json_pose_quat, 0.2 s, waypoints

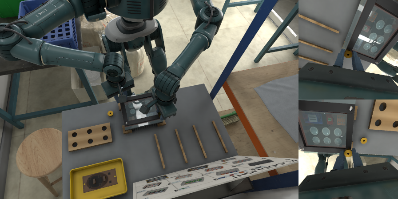R 368 -239 79, 0 1 -100, 8 -100 -1, 23. L 503 -123 78, 0 -1 -100, -100 5 0, 24. Base. Camera 759 -321 738, -44 24 -86, 44 90 3
{"right": {"position": [0.368, -0.239, 0.079], "rotation": [0.003, -0.999, -0.040, -0.002], "gripper": 0.023}, "left": {"position": [0.503, -0.123, 0.078], "rotation": [0.003, 0.691, -0.723, 0.004], "gripper": 0.024}, "base": [0.000, 0.000, 0.000]}

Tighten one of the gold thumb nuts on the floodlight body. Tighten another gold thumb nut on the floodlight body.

{"right": {"position": [0.368, -0.240, 0.079], "rotation": [0.002, -0.982, 0.191, 0.003], "gripper": 0.000}, "left": {"position": [0.503, -0.121, 0.078], "rotation": [0.000, 0.484, -0.875, 0.002], "gripper": 0.000}}
